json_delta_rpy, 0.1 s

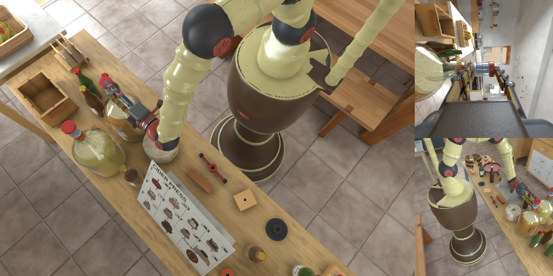R 527 -367 361, 1 -100 0, 0 0 100, 55. Base. Camera 669 226 1191, -27 -25 -93, -68 74 0

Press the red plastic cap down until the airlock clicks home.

{"arm": {"grip": 0.47}}
